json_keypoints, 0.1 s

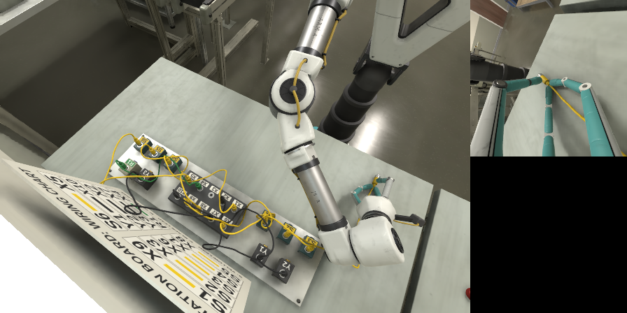R 372 120 14, -77 13 -62, 61 -11 -78, 14, tips 0 -22 199, 8 4 200, -7 4 200. Base. Camera 771 -139 688, -40 -22 -89, -46 89 -2
{"arm": {"points": [465.2, 104.5, 88.1, 362.1, 121.8, 26.9, 382.7, 118.2, 0.4], "thumb": [0.0, -22.5, 199.4], "index": [8.1, 4.2, 200.1], "middle": [-6.9, 4.5, 199.6]}, "base": [0.0, 0.0, 0.000]}

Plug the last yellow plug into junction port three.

{"arm": {"points": [464.9, 104.7, 88.4, 361.3, 122.0, 27.8, 383.1, 118.3, -0.1], "thumb": [0.0, -22.3, 199.3], "index": [8.2, 4.6, 198.6], "middle": [-10.9, 3.5, 198.6]}, "base": [0.0, 0.1, 0.000]}
